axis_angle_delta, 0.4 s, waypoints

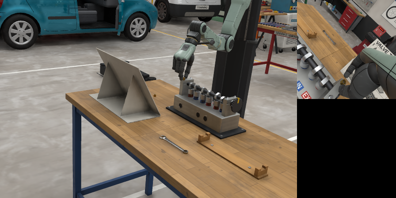R 673 -254 1046, -1 -1 -100, 92 -40 0, 12, tips 20 34 148, 21 78 150, 8 52 89, -13 48 79. Base. Camera 2387 -59 1549, -92 -20 -35, -23 97 7

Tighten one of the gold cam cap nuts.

position: 0.1 0.0 -0.2; rotation: 0.02 0.01 1.00 32.7; gripper: 1.2; thumb: 0.0 0.0 0.0; index: 0.0 -0.1 0.0; middle: 0.0 0.0 0.0; ring: 0.0 0.0 0.0
base: 0.0 0.0 0.0
